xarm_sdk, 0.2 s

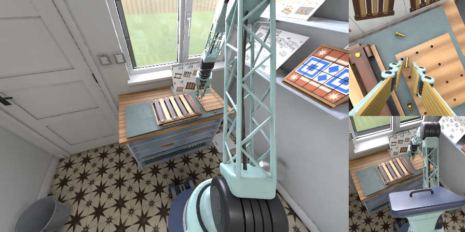R 817 -321 75, 18 -11 -98, -52 -86 0, 24. Camera 55 185 749, 64 -21 -74, -32 -95 0
arm.set_servo_cartesian([816.7, -321.2, 75.3, 179.9, -11.9, -31.0])
arm.set_gripper_position(114)

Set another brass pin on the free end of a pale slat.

arm.set_servo_cartesian([816.7, -321.2, 63.3, 179.9, -11.9, -31.1])
